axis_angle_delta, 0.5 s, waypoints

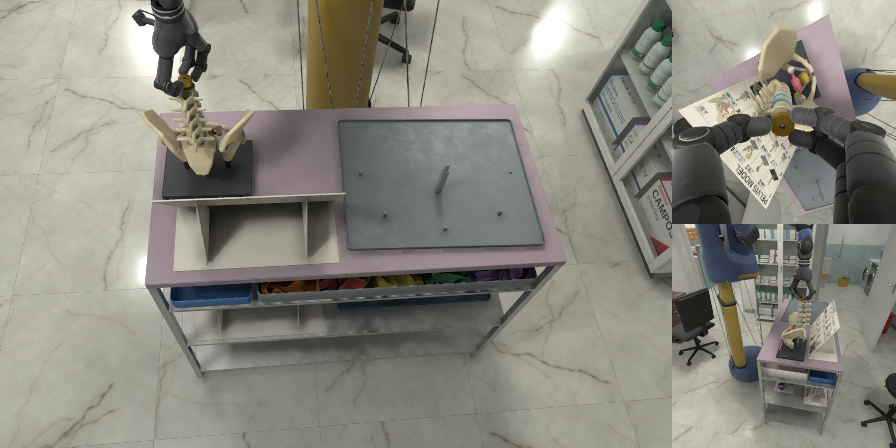R 177 -826 1251, 0 0 -100, -40 92 0, 19, tips 0 -26 159, 15 16 160, -15 17 161. Base. Camera 1012 -1221 2159, -34 38 -86, 67 74 6

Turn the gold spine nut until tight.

position: 0.3 -0.1 0.0; rotation: 0.00 0.00 -1.00 55.6; gripper: 0.5; thumb: 0.0 0.8 -0.3; index: 0.0 -0.5 -0.2; middle: 0.0 -0.9 -0.4
base: 0.0 0.0 0.0
